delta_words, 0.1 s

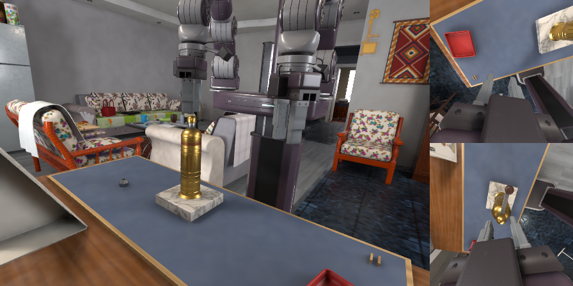R -58 56 583, -1 100 0, 25 0 97, 39. L 152 90 445, 0 100 0, -37 0 93, 35. Base. Camera 344, 1 25 97, 100 -5 0

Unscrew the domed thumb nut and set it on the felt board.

R right 1 down 15 away 1 L right 0 B500500500
